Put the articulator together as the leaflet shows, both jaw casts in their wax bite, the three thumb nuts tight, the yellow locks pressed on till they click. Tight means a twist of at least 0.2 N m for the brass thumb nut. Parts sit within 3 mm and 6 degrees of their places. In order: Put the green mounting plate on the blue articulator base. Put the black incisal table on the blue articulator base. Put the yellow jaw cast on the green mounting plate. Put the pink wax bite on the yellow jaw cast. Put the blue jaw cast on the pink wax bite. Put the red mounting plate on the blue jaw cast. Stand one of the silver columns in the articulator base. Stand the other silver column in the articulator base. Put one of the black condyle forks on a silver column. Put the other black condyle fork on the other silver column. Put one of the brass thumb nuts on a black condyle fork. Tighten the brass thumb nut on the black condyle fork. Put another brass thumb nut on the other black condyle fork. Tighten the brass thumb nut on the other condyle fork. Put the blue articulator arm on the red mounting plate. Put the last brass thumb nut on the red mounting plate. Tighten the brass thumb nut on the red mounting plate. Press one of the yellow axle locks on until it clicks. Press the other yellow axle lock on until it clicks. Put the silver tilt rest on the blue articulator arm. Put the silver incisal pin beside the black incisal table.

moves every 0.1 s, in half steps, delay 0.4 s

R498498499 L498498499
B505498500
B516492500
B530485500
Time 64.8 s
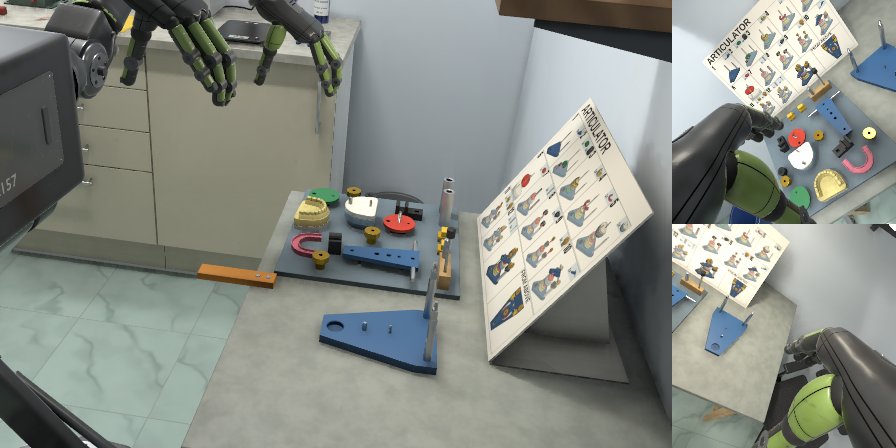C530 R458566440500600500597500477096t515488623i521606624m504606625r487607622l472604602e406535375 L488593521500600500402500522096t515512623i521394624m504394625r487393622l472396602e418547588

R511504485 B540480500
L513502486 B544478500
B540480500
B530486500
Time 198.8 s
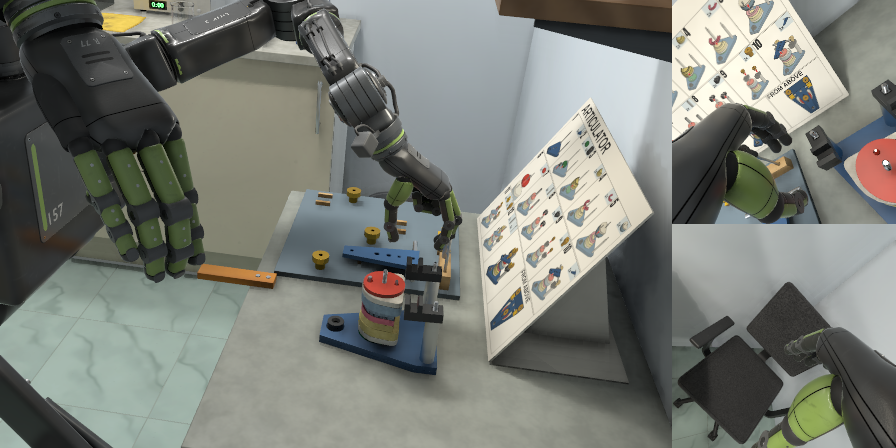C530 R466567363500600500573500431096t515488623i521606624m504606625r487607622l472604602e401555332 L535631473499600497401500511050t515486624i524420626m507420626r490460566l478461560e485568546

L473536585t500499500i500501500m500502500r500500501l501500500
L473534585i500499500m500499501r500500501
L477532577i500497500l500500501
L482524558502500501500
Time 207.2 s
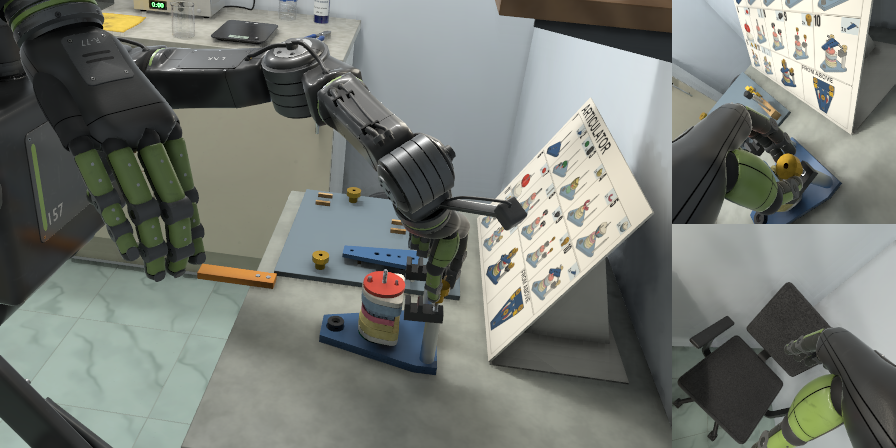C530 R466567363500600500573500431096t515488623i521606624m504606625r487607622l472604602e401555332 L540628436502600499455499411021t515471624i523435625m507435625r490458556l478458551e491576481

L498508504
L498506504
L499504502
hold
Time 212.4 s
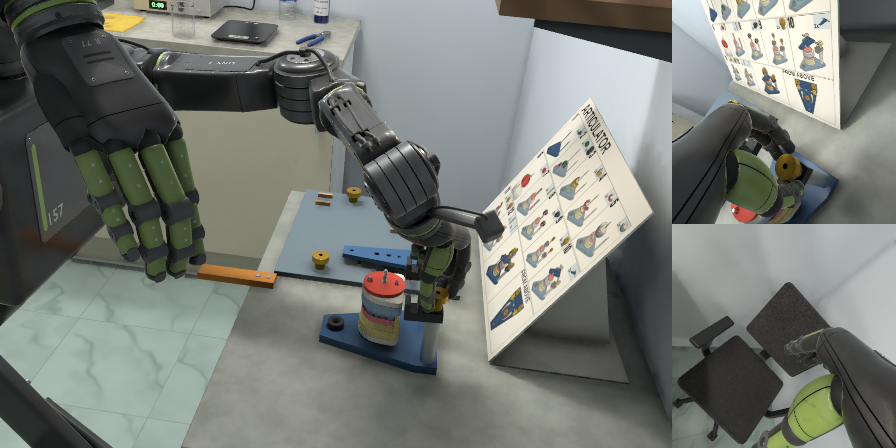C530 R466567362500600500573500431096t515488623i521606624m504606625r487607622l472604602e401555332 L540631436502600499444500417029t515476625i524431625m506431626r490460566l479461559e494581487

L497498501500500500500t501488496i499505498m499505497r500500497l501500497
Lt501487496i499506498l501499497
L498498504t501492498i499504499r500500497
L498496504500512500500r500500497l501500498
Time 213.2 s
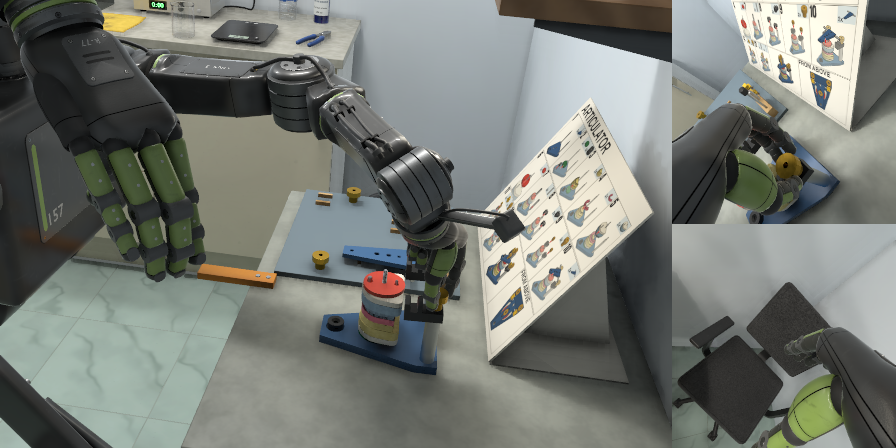C530 R466567363500600500573500431096t515488623i521606624m504606625r487607622l472604602e401555332 L540631436501600499454500411022t515471624i524434625m506435625r490460562l479460556e492582482

L500496504501602498500t500487497i499506498l500499498
L501496503500600500500l500499498e504496595
L501496503500600500500r500499499
L501496503501602498500t500487496l500499499
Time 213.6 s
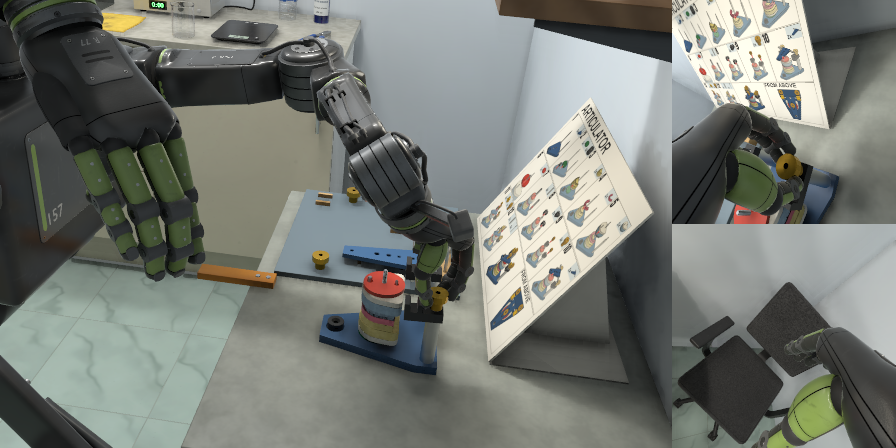C530 R466567363500600500573500431096t515488623i521606624m504606625r487607622l472604602e401555332 L540631436501600499411500453022t516472624i524435625m506436625r490460559l479460553e496578499

L501496503501602498500
L501496503498594499500t499487496r499499499e493510552
L502496501498586499500
L502496501498582499500
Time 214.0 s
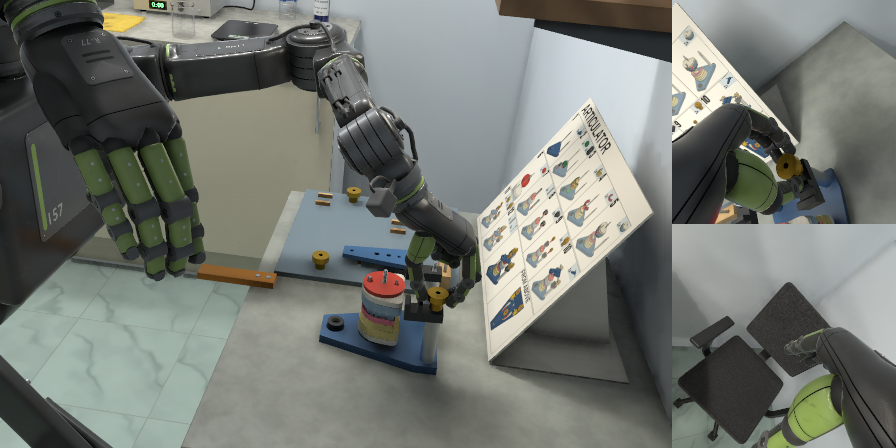C530 R466567363500600500573500431096t515488623i521606624m504606625r487607622l472604602e401555332 L540631437500600500402500519021t516471624i523435625m506436625r490459557l478459551e496578514

L502496501498578499500
L500496500498578499500
L500494500500582500500e510546460
L500494500500588500500
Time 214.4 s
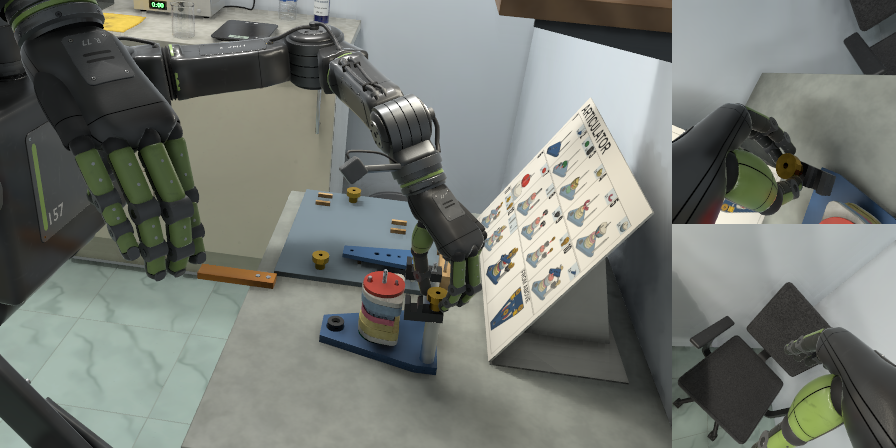C530 R466567363500600500573500431096t515488623i521606624m504606625r487607622l472604602e401555332 L540631437501600500437501578021t515471624i523434625m506435625r490458556l478458551e495582526

L498496499498582499500
L496496498498564499500
L496494500500542500500t499494498i500503499m500503499
L496494500499524502500t500499500i500499500m500500501
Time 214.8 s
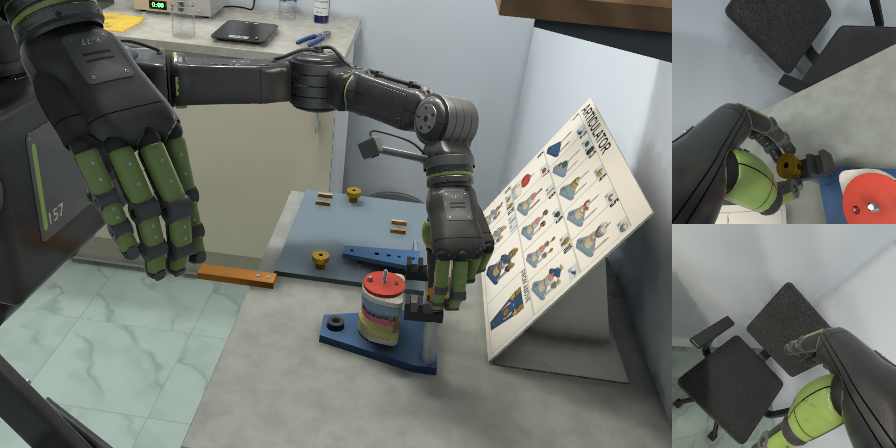C530 R466567363500600500573500431096t515488623i521606624m504606625r487607622l472604602e401555332 L540631437502600500493500600021t515471624i523434625m506435625r490458556l478458551e497591523

Lt500502500i500498500m500498500
L497496501500498500500t500502500i500497500m500497500
L497496501500484500500i500499500
L499498502500466500500m500499500
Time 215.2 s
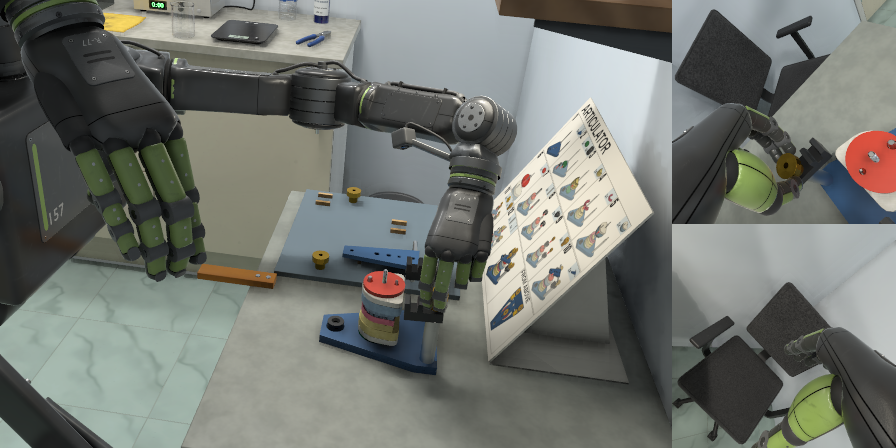C530 R466567363500600500573500431096t515488623i521606624m504606625r487607622l472604602e401555332 L540631437502600499535500594022t515472624i524434625m506435625r490458556l478458551e498593510

L498500504501446503500
L498500504499426502500
L498500504498416499500
L498498504497416501500e494474546
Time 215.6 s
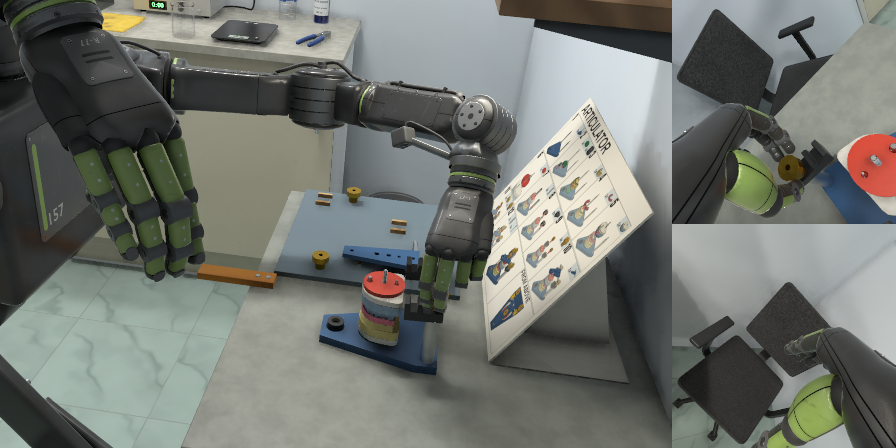C530 R466567363500600500573500431096t515488623i521606624m504606625r487607622l472604602e401555332 L540631436502600499529501596028t515475624i524432625m506432625r490458556l478458551e498593510

L497498501499416502500i500499500m500499500r500501502l500501501
L500498500499416502500t500501500r501503503l500500503
L499500502497418501500m500499500r500501506l500501504
L497496501497414501500r500500504
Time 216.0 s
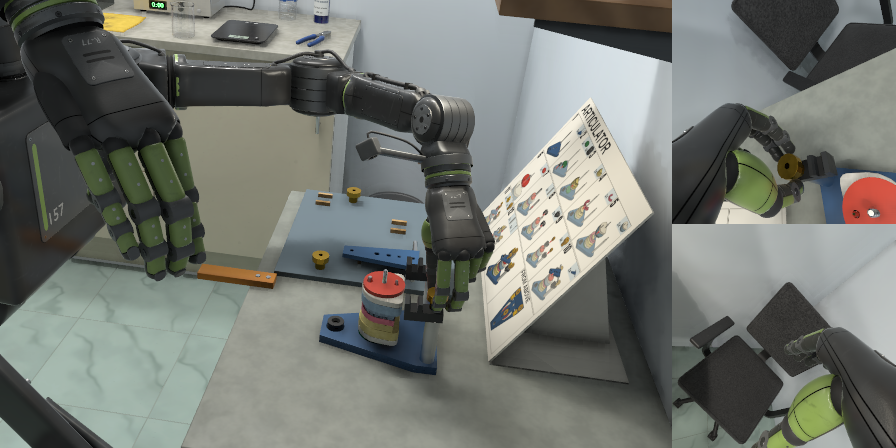C530 R466567363500600500573500431096t515488623i521606624m504606625r487607622l472604602e401555332 L540631437502600499473501596027t515474624i524432625m506432625r490458556l478458551e497593523

L497496501499406502500r500500503
L499496502500402500500r500500502l501502503
L499498502500400500500r500500502
L499498502499400502500m501499500r500500502l501501503
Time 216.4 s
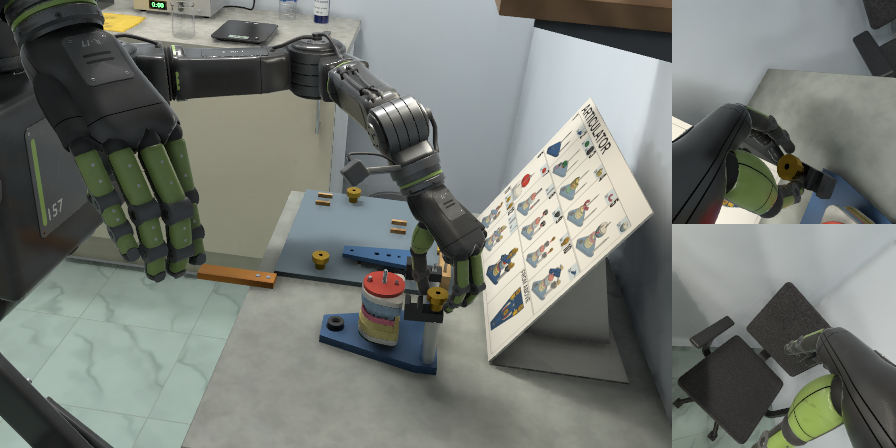C530 R466567363500600500573500431096t515488623i521606624m504606625r487607622l472604602e401555332 L540631437501600499422501562029t515475624i524431625m506431625r490460561l478459554e496586526

L496498503499400502500r500500502e496494405
L496498503499400502500r500500502
L495498502499400502500l500500501e482488397
L495496502499414502500e479482408
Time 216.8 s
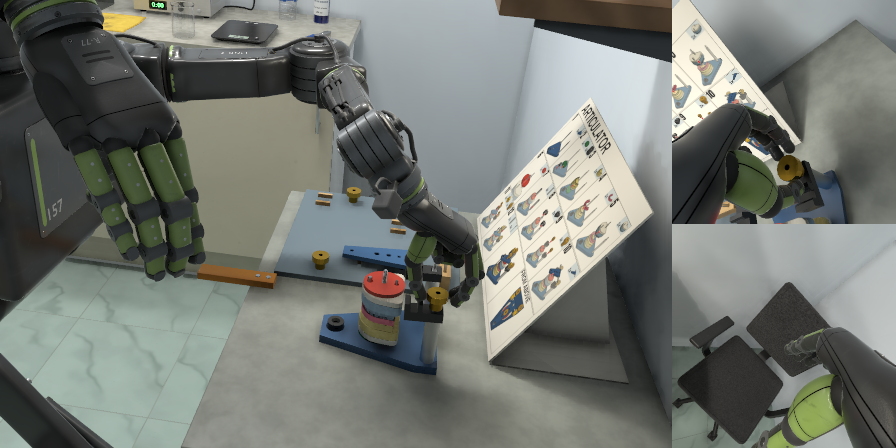C530 R466567363500600500573500431096t515488623i521606624m504606625r487607622l472604602e401555332 L540631436501600499400501493029t515475624i524431625m506431625r490460564l479461558e497583513

L496494503500436500500
L496498503499458502500t500496500i500504500m500505500
L496500503499476502500
Li500504500m500505500
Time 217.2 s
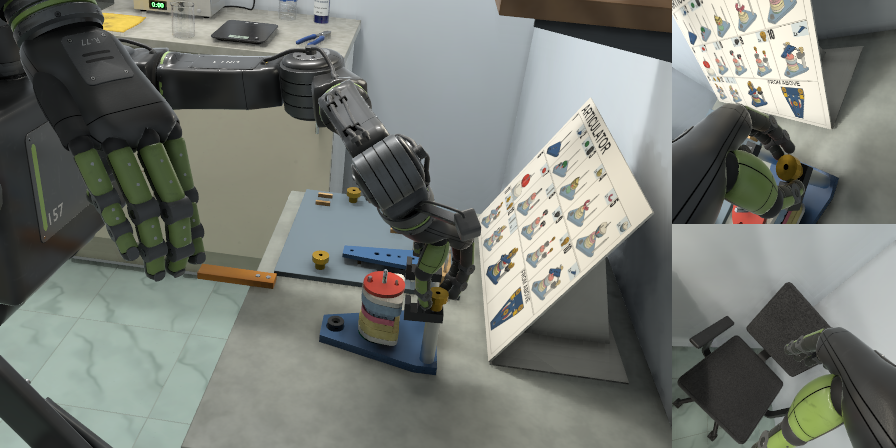C530 R466567363500600500573500431096t515488623i521606624m504606625r487607622l472604602e401555332 L540631436501600498431500427030t515476624i524431625m507430625r490460566l479461559e495582493

L496498503500498500500t499500500i500499500m500501500
Lt500495499i500501500m499502499r500500499l500500499
Lt501489497i499504499m499505498r500500497l501500497
L499498502t501486496i499506498m499506497
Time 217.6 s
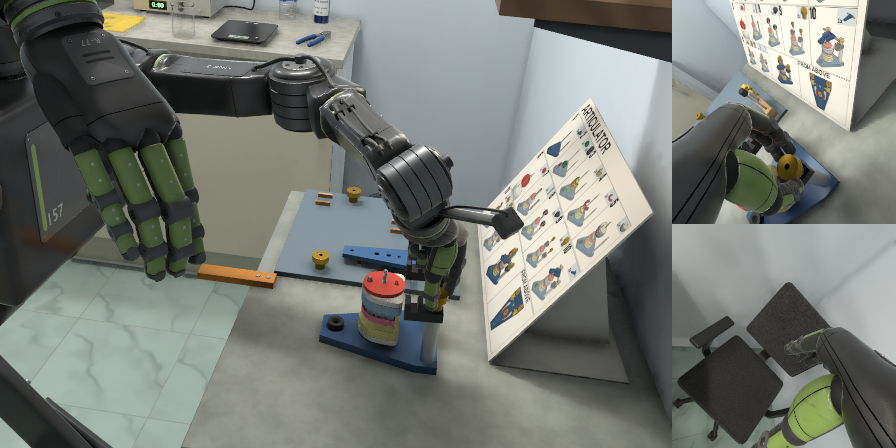C530 R466567363500600500573500431096t515488623i521606624m504606625r487607622l472604602e401555332 L540631437501600498455499411024t515473624i524434625m507434626r490460566l479461559e492582483

Lt501488497i499506498r500500497l501499497
Lt501488497i499507498m500507498r500500497
Lr500500497l500500498
Lr500500497l500500498
L498496504
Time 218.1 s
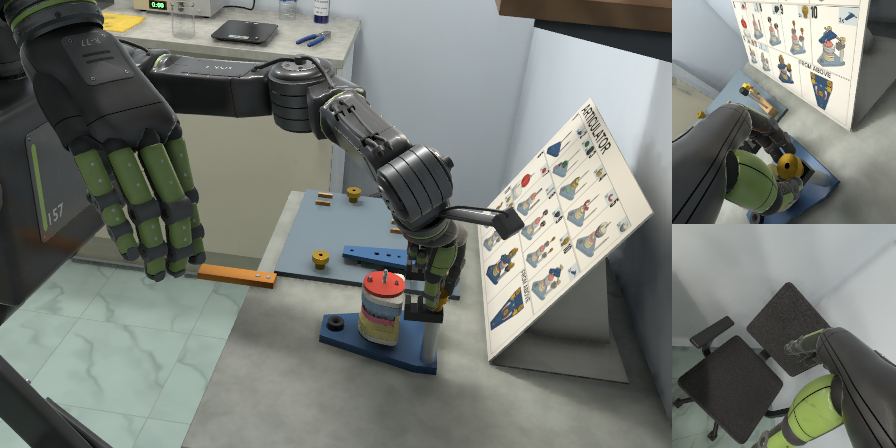C530 R466567363500600500573500431096t515488623i521606624m504606625r487607622l472604602e401555332 L540631436501600498455499411021t515471624i524435625m506435625r490460563l479461557e492582482

Lt501487497r500499497l500499498
hold
hold
L498496504500516500500r500499499l500499499
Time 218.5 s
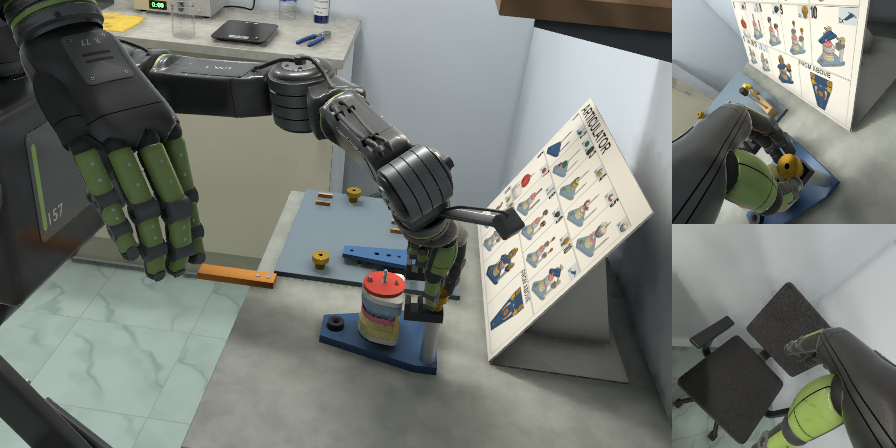C530 R466567363500600500573500431096t515488623i521606624m504606625r487607622l472604602e401555332 L540631436501600498455499411021t515471624i523435625m506436625r490460560l479461554e492582482

L498496504500536500500
L500498504501564498500e515482562
L500498504501588498500r499499499l500499499
L500498504501598498500
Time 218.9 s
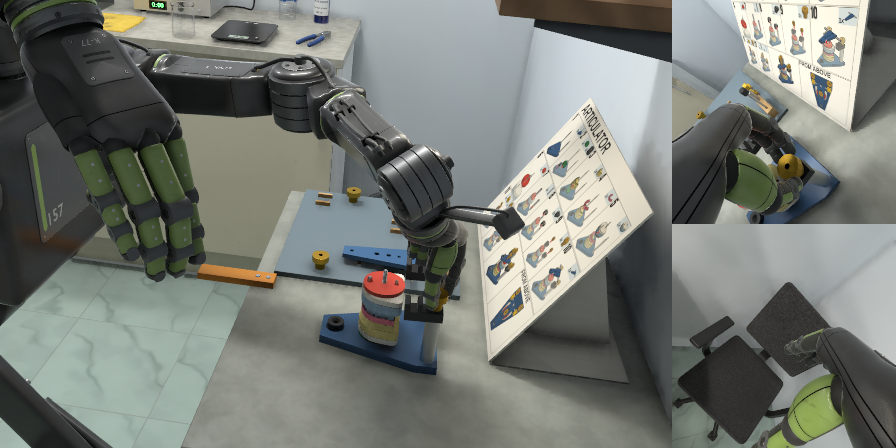C530 R466567363500600500573500431096t515488623i521606624m504606625r487607622l472604602e401555332 L540631436501600498455499411021t515471624i523435625m506436625r490459557l479460552e492582482

L500498504501600498500e508492595
L501498503501602498500
L501498503501602498500
L501498503500602500500e495514582
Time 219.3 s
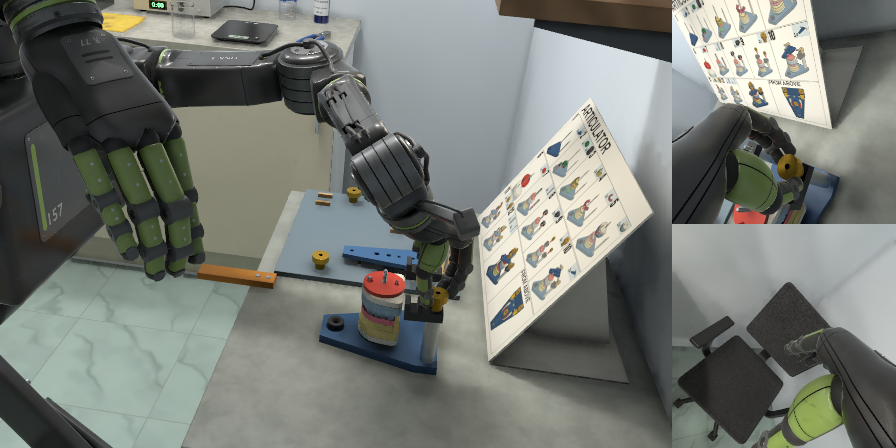C530 R466567363500600500573500431096t515488623i521606624m504606625r487607622l472604602e401555332 L540631437501600499420500441021t516472624i523435625m506436625r490458557l478458551e495579496

L501498503500600500500
L501498503501592498500e493514548
L499498502499584497500
L499498502498582499500t499487496i499506499r500499500
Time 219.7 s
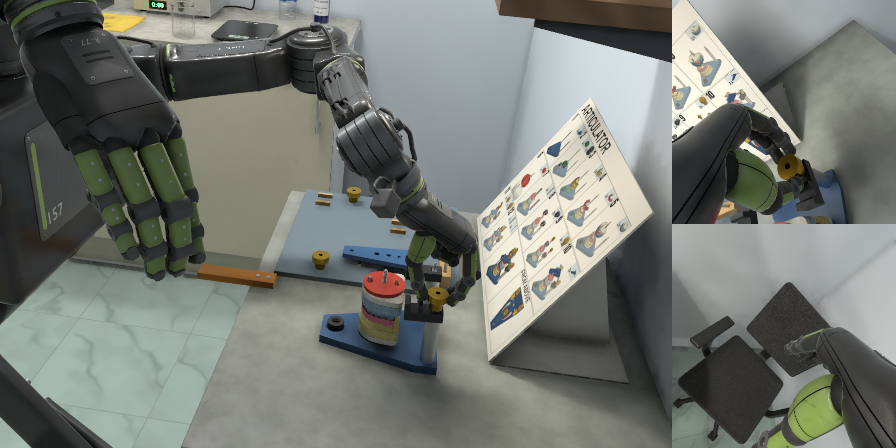C530 R466567363500600500573500431096t515488623i521606624m504606625r487607622l472604602e401555332 L540631437501600499401501513021t516472624i523435625m506436625r490458556l478458551e497579516

L499498502500582500500
L499498502498582499500
Re502498501 L499496502498586499500e510548456
L497496501501590498500
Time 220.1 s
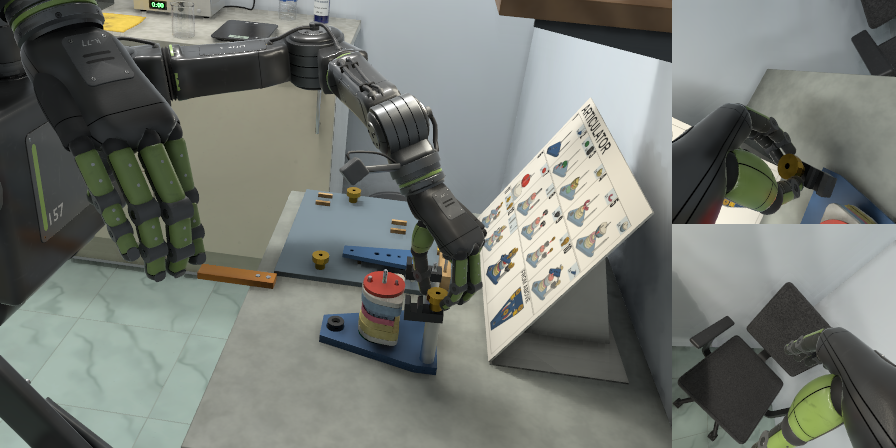C530 R466567363500600500573500431096t515488623i521606624m504606625r487607622l472604602e401556332 L540631437501600500433501574021t516471624i523435625m506436625r490458556l478458551e495583526

L497498501499578497500
L496498500499558497500t498490497m500505497
L495496502501536498500t499495499i500502499m500502499
L496496503501518498500t501500500i500499500m500499500
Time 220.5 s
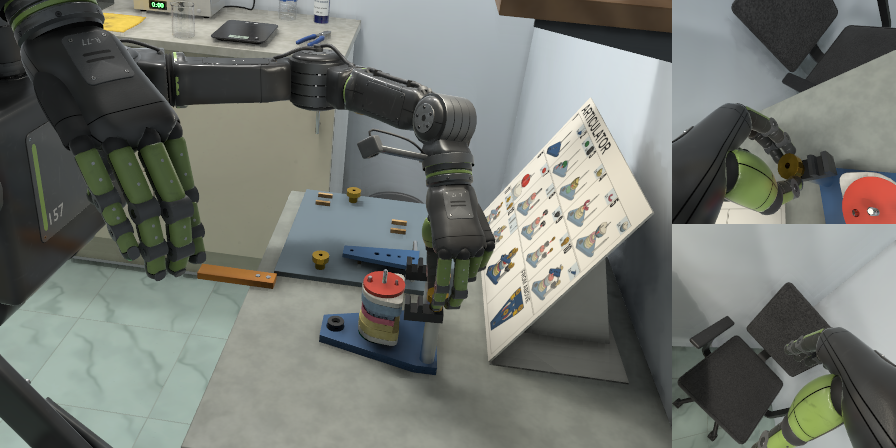C530 R466567363500600500573500431096t515488623i521606624m504606625r487607622l472604602e401555332 L540631437501600499490501599021t516471624i523435626m506436626r490457556l478458551e497592522

L499496502500504500500t501502500i500496500m500497500
L498496504500494500500t501503500i500496500m500496500
L498498504500478500500
L498500504500462500500
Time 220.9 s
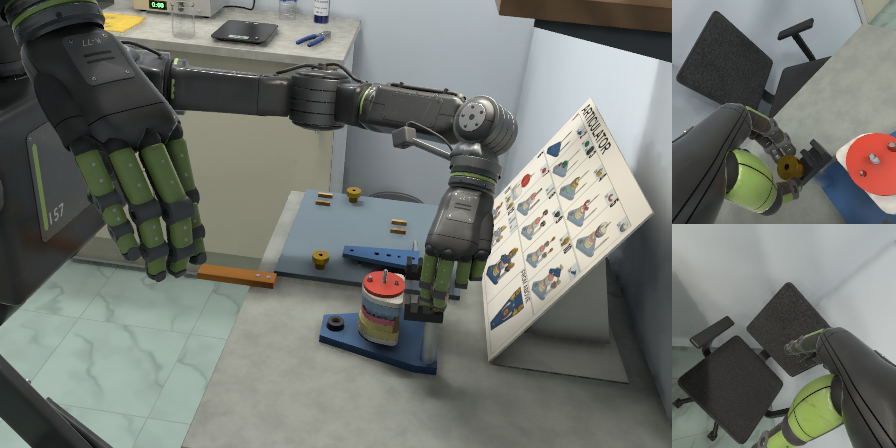C530 R466567363500600500573500431096t515488623i521606624m504606625r487607622l472604602e401555332 L540631437501600498535501594022t515472624i523435625m506436625r490457556l478458551e498594510

L500500504500440500500m500499500r500500503l500501501
L500500504500422500500r500500504l501503503
L498498504499414502500t499500500r500501504l501502506e493480557
L497496501497414501500r500504505l501501504
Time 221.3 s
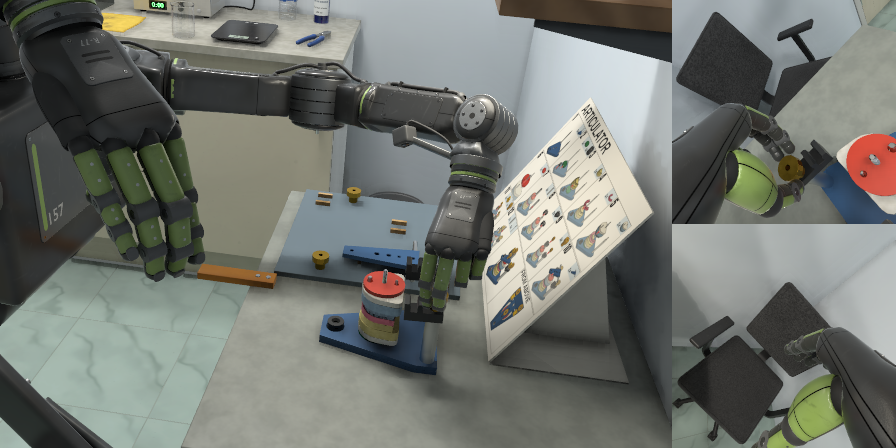C530 R466567363500600500573500431096t515488623i521606624m504606625r487607622l472604602e401555332 L540631437501600498530501595029t516475624i523431625m506432625r490457556l478458551e498594511

L497498501497418501500r500503504
L497498501499418502500r500502503l500500502
L499498502499416502500r500500502
L500498500497412501500l500500502
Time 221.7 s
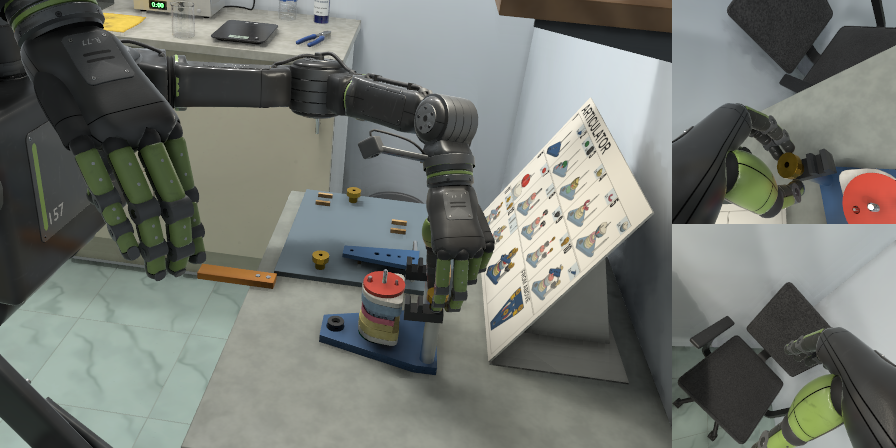C530 R466567363500600500573500431096t515488623i521606624m504606625r487607622l472604602e401555332 L540631437501600499476501597030t516475624i523431625m506431625r490457560l479460554e496592524

L499498502499406502500r500499501
L497496501499400502500r500499501l500500501
L497496501500400500500
L499498502500400500500
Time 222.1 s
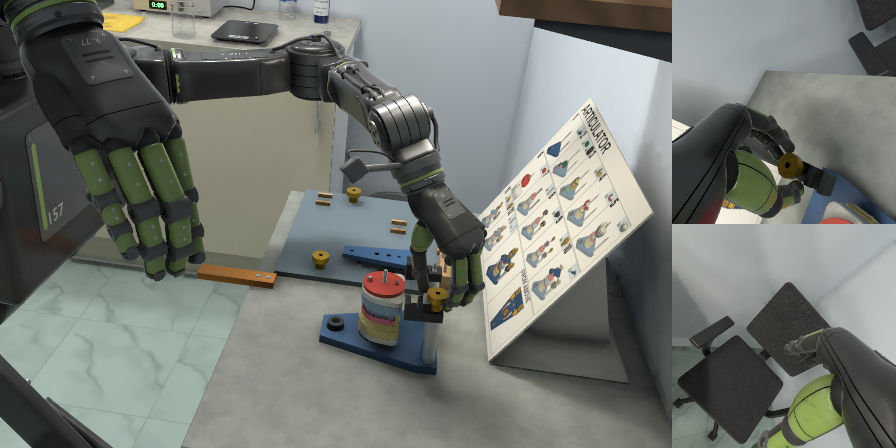C530 R466567363500600500573500431096t515488623i521606624m504606625r487607622l472604602e401555332 L540631437501600499424501565030t515475624i523431625m506431625r490461564l478460557e496586526

L497498501499400502500l501501501
L495498502499400502500e490498400
L495500502500402504500e480480398
L496498503501420503500e476474416
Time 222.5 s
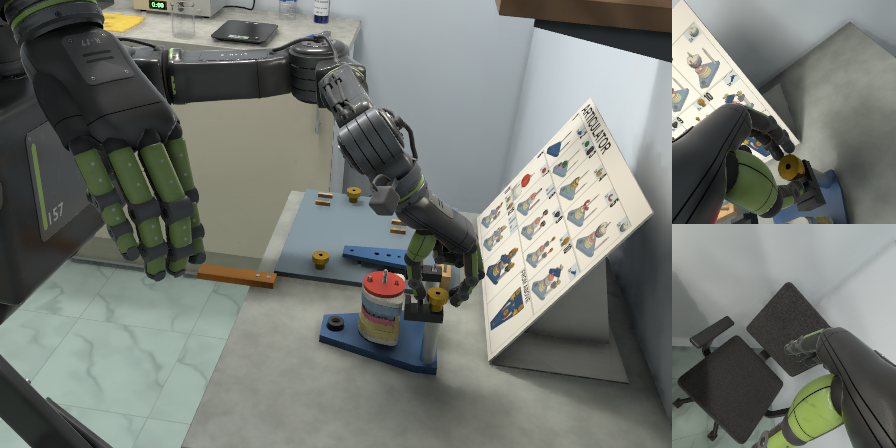C530 R466567363500600500573500431096t515488623i521606624m504606625r487607622l472604602e401555332 L540631437501600498400501497030t515475624i523431625m506431625r490460566l478460559e497584512

L496494503500442500500t500497500i500503500m500504500
L496496503499464502500t500496500i500504500m500505500
L496500503499482502500t500496500i500504500m500505500
Lt500501500i500505500m500504500
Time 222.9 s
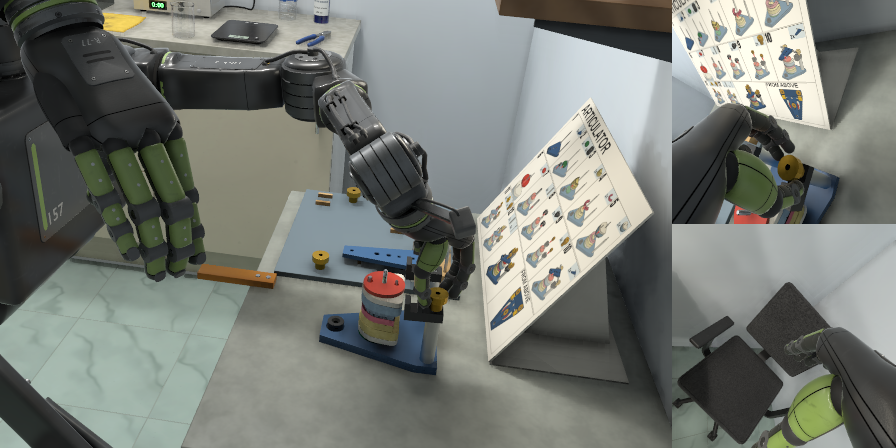C530 R466567363500600500573500431096t515488623i521606624m504606625r487607622l472604602e401555332 L540631437501600498429499429030t515476624i523431625m506431625r490460566l479461560e495582492

Lt501496499i500501500m500502499l500500499
L499498502500500500500t501490498i500503499m500503498r500500497l500500498
Lt502485496i499505498m500505497l501500497
Lr500500497
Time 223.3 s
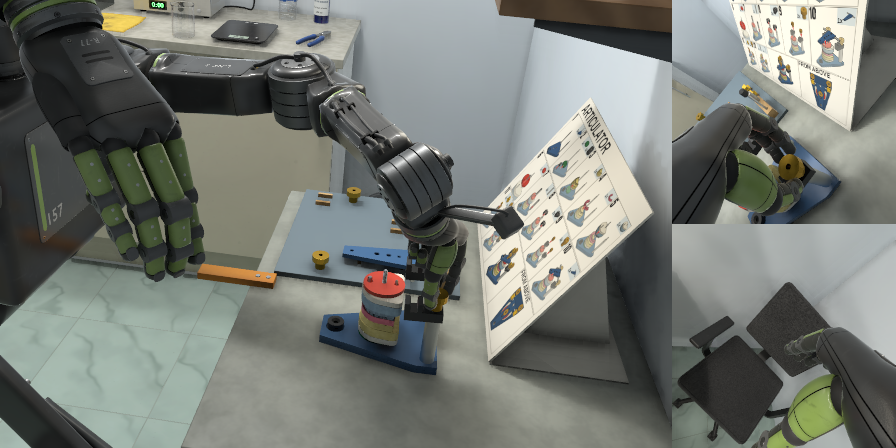C530 R466567363500600500573500431096t515488623i521606624m504606625r487607622l472604602e401555332 L540631437501600498454499411024t515473624i523434625m506435626r490460566l479461560e492581482

L498498504t502486496i499507498m500507498r500500497l501499497
L498500504500514500500r500500497
L500500504500530500500t501487497r500500497l500500498
L501500503500558500500r500500497l500500498e513484557
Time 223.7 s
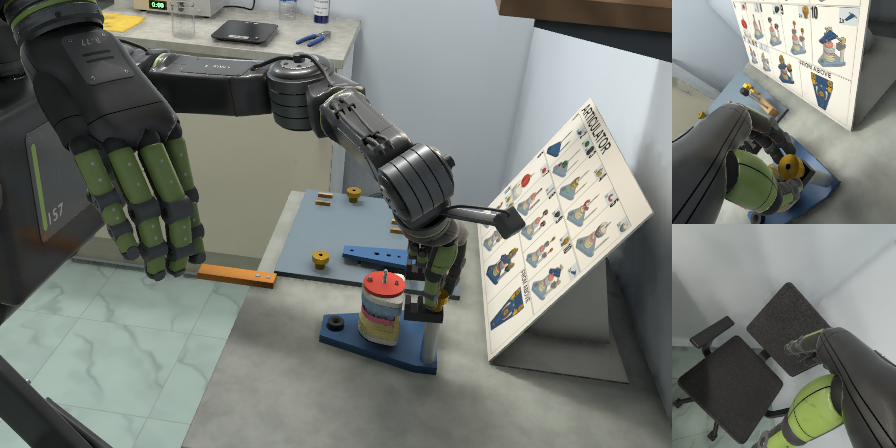C530 R466567363500600500573500431096t515488623i521606624m504606625r487607622l472604602e401555332 L540631437501600499455499411021t515472624i524435625m506436625r490460564l479461558e492581482

L501500503501584498500
L501500503501598498500r500499498l500499498
L501502503500600500500e509492597
L501502503500600500500
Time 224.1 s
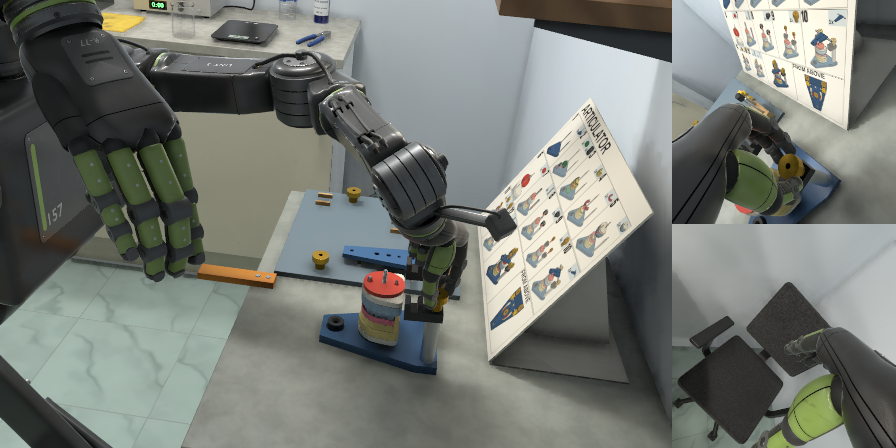C530 R466567363500600500573500431096t515488623i521606624m504606625r487607622l472604602e401555332 L540631437501600499445499416021t515472624i524435625m506437625r490460560l479460555e493581485

L501502503501602498500m500505498r500499499l500499499
L501502503501602498500e497514582
L501502503500600500500
L499502502498594499500t501485496r499499499l500499499e494514550
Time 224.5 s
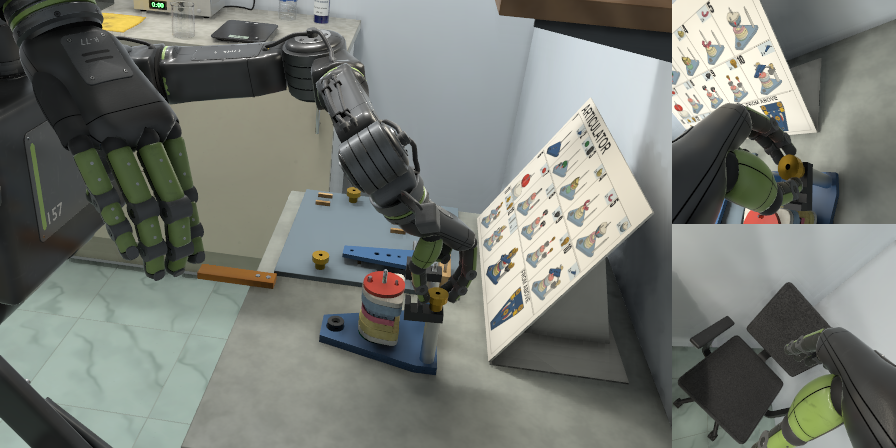C530 R466567363500600500573500431096t515488623i521606624m504606625r487607622l472604602e401555332 L540631437500600499404500471021t515472624i524436625m506437625r490459558l479460552e496578505

L499502502498586499500
L499500502498582499500
L499500502498580499500
L499500502500578500500
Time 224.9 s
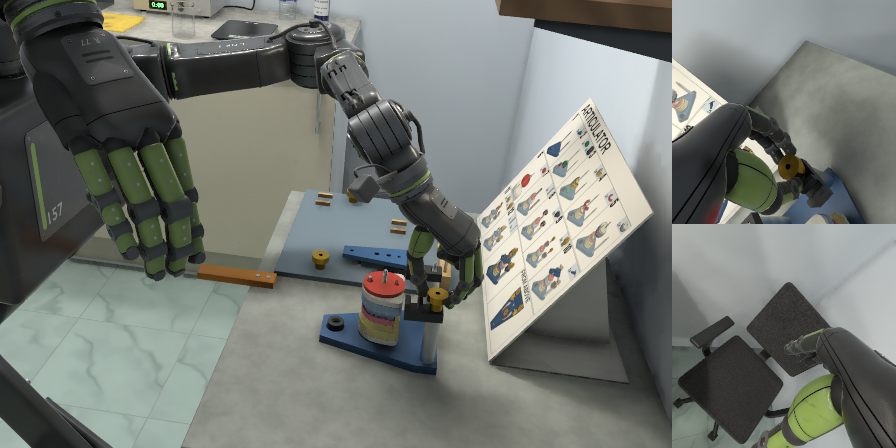C530 R466567363500600500573500431096t515488623i521606624m504606625r487607622l472604602e401555332 L540631437501600500411501546021t515472624i524436625m506437625r490458557l478459551e496580522

Re501500498 L497500501500582500500e510556460
L497500501498590499500e511562434
L497500501498582499500
L496500500500564500500
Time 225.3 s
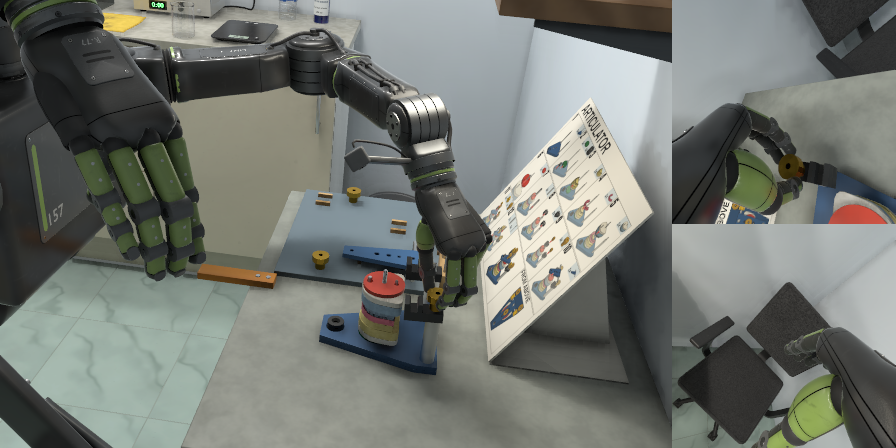C530 R466567363500600500573500431096t515488623i521606624m504606625r487607622l472604602e401556332 L540631437501600499456502590021t515471624i524435625m506436625r490458556l478458551e496586526

L496500500501542498500t500493498i499504499m500503499
L496500500501522498500t501500500i500499500m500501500
L496500503t500502500i500497500m500498500
L498500504500498500500t500503500i500496500m500496500
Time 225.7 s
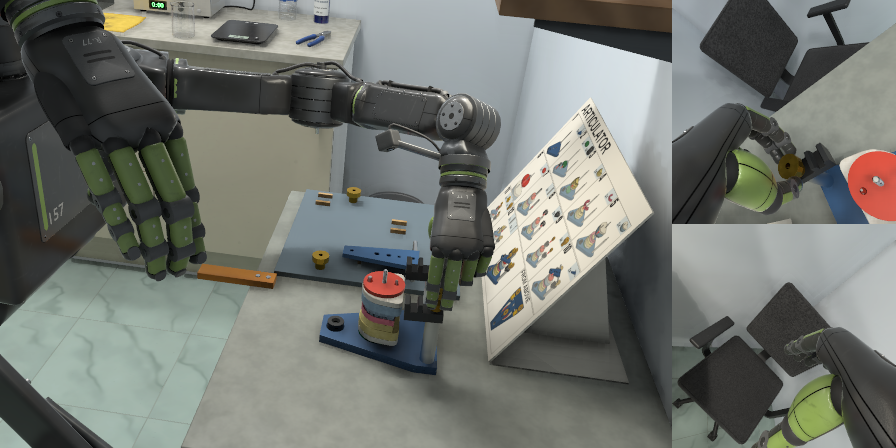C530 R466567363500600500573500431096t515488623i521606624m504606625r487607622l472604602e402556332 L540631437501600498517502599021t515471624i524435625m506436625r490458556l478458551e497595515

L498500504500484500500
L498498504500468500500i500499500
L498498504500448500500m500498500r500501502l500501501
L499498502500426500500r500500504l500502504
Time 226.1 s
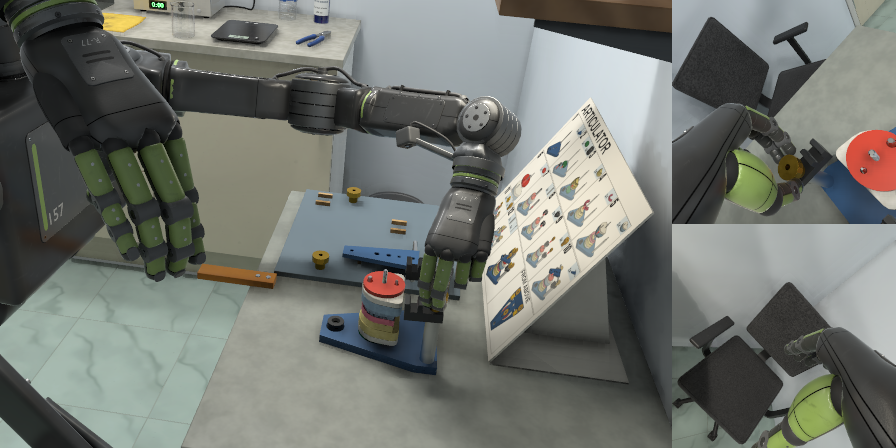C530 R466567363500600500573500431096t515488623i521606624m504606625r487607622l472604602e401556332 L540631437501600498537501593024t515473624i524434625m506435625r490458556l478458551e498595508

L499498502499414502500r500501503l501503504e494484559
L499496502499412502500r500501506l501501505
L498496504499414502500
Re503500499 L497498501497412501500r500501505l500500503e498486508
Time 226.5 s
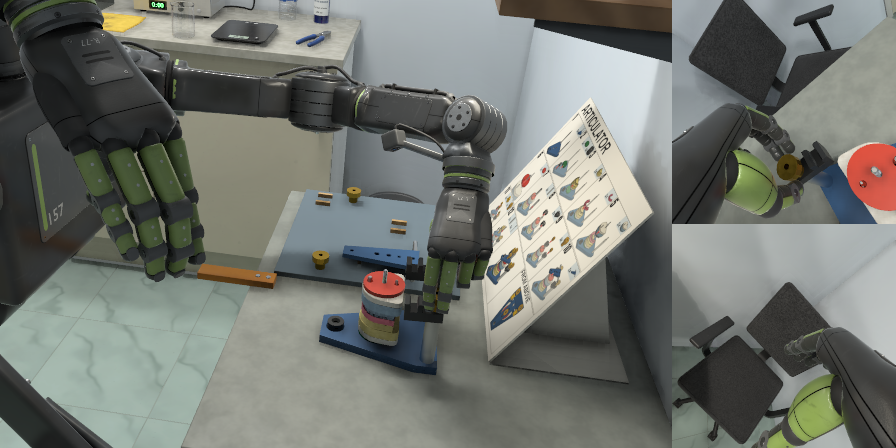C530 R466567363500600500573500431096t515488623i521606624m504606625r487607622l472604602e401555332 L540631437501600499513501599029t515475624i524431625m506432625r490458557l478458551e497596516

L499498502497410501500r500500502
L499498502499406502500r500500502l500500502
L499498502499402502500i500499500
L497498501499400502500l501500501
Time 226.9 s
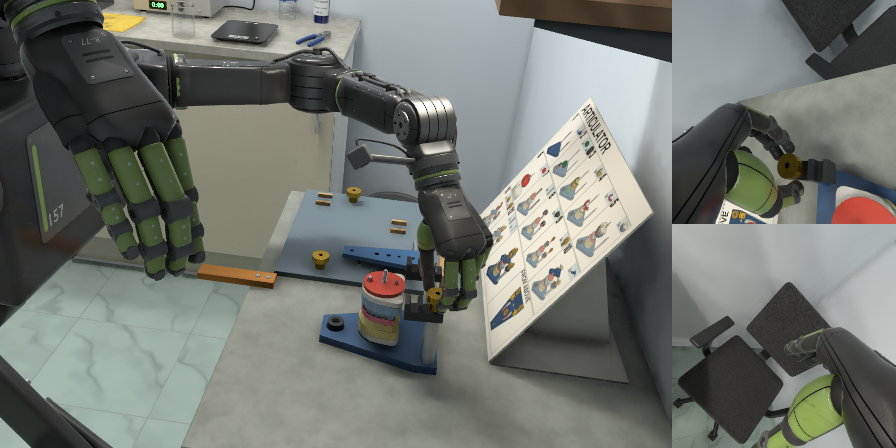C530 R466567363500600500573500431096t515488623i521606624m504606625r487607622l472604602e402556332 L540631437501600500451501587030t515476624i524431625m506431625r490459563l478460557e496592526

L497498501499400502500
L497498501500400500500e501488408
L497498501501400503500
L496496503501402503500e489484402
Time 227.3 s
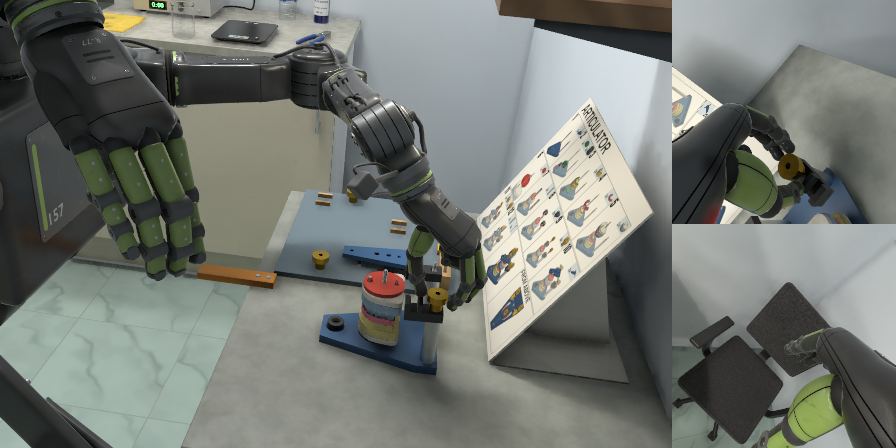C530 R466567363500600500573500431096t515488623i521606624m504606625r487607622l472604602e402556332 L540631437501600498406501534030t515476624i524431625m506431625r490460566l478461559e497589520

L494500504501402503500e480462398
L496496503501418503500e475460413
L496494503499442502500t500497500i500503500m500504500
L496496503500466500500t500495500i500504500m500505500
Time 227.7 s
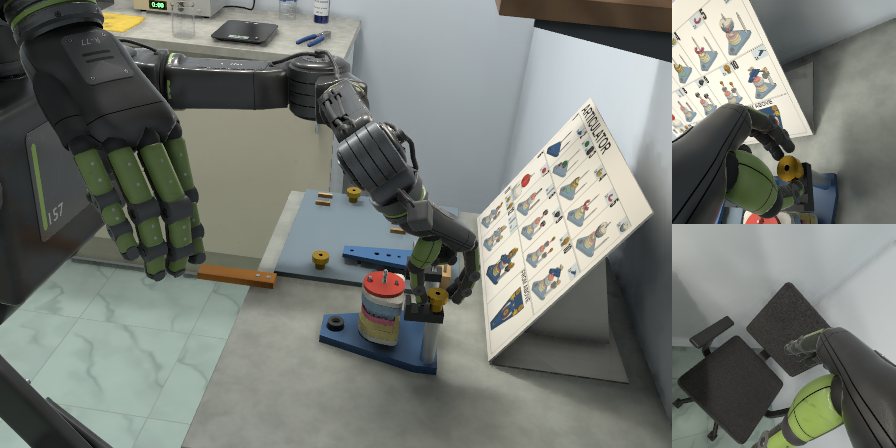C530 R466567363500600500573500431096t515488623i521606624m504606625r487607622l472604602e402556332 L541631437501600498408500460030t515476624i524430625m506431625r490460566l479461559e497587502

L496500503500482500500i500504500m500505500
Lt500501500i500504500m500504500
Lt501498500i500501500m500501500
Lt501492498i500502499m500503498r500500498l500500499
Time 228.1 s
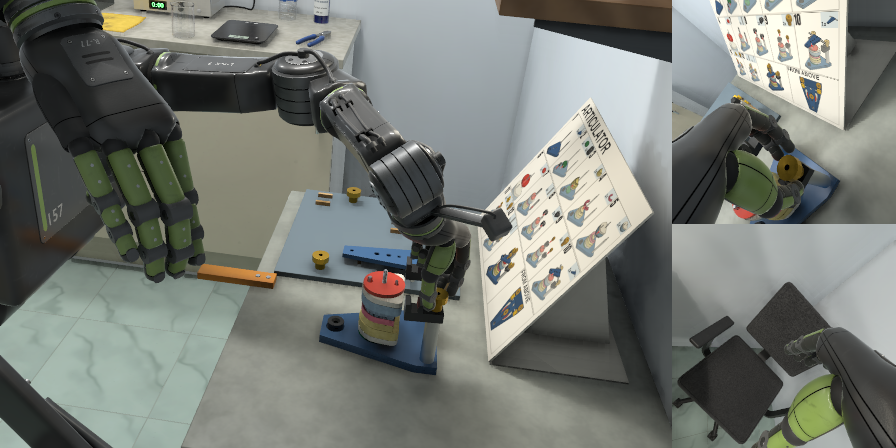C530 R466567362500600500573500431096t515488623i521606624m504606625r487607622l472604602e402556332 L540631437501600498448499415029t515475624i524431625m506432625r490460566l479461559e493581485

Lt502486497i499504499m500505498r500500497l500500497
Lt502485496i499505498m500506497r500500497l501500497
Li499506498m500507497r500500497
L500498504500506500500i499507498r500500497l501499498
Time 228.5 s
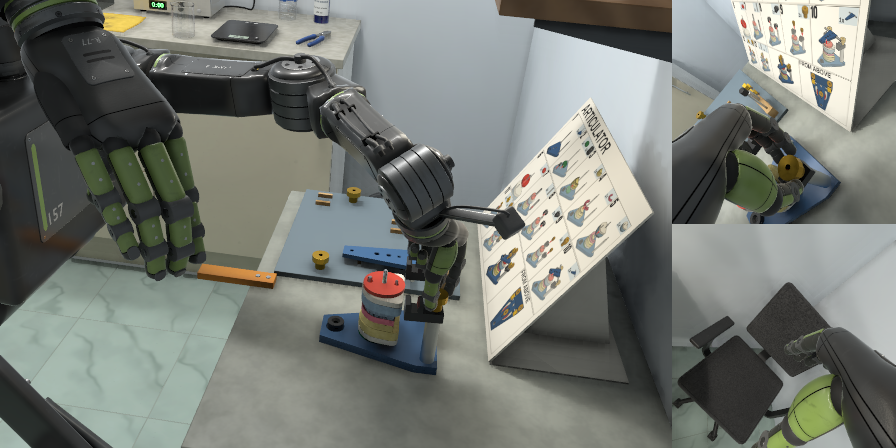C530 R466567363500600500573500431096t515488623i521606624m504606625r487607622l472604602e402555332 L540631437501600498455499411024t515474624i524435625m506436626r490460566l479461559e492582482

L500498504500520500500r500500497l500500498
L501498503500542500500m499507498r500500497l500500498
L503498504500572500500t500486496r500499497l500500498e516486569
L503498504501592498500
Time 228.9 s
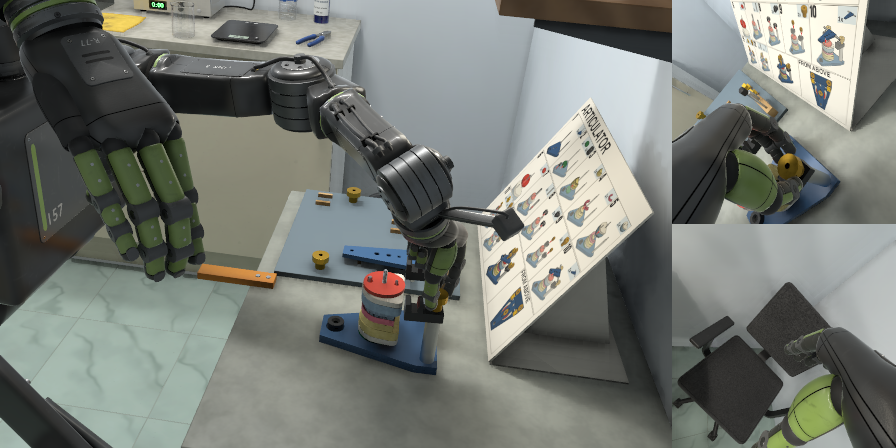C530 R466567363500600500573500431096t515488623i521606624m504606625r487607622l472604602e402556332 L540631437501600498454499411021t515471624i524435625m507436625r490460562l479461556e492582482

L501498503499600497500i499506499m500506498r500499498l500499498e513488595
L501500503499602497500
L501500503501602498500r500499498e501502596
L501500503500602500500
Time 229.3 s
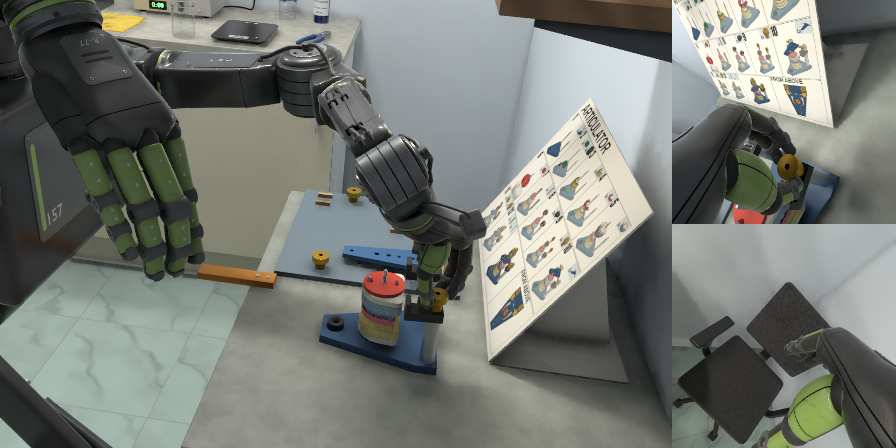C530 R466567363500600500573500431096t515488623i521606624m504606625r487607622l472604602e402556332 L540631437500600499422499438021t515472624i523436625m506437625r490459559l479460553e495580492

L501500503500602500500r500499499l500499499
L501500503499598497500e494516559
L501500503499590497500e494508541
L501498503498584499500
